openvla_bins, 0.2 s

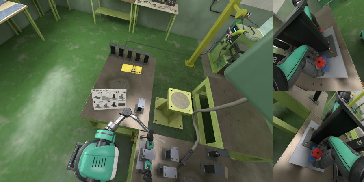R 90 779 1207, -14 53 84, 31 -78 54, 35, tips 15 12 124, 15 80 125, 7 44 74, -10 41 64, -22 39 58. L 122 634 1300, -14 51 85, -16 -85 49, 34, tips 15 -12 124, 15 -81 125, 6 -43 73, -10 -41 64, -22 -40 58. Base. Camera 1475, 14 -52 -84

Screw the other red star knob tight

128 127 128 137 94 73 93 128 128 128 128 128 128 128 128 128 128 128 128 128 128 128 129 128 128 137 93 72 91 128 128 128 128 128 128 128 128 128 128 128 128 128 128 128 128 128 128
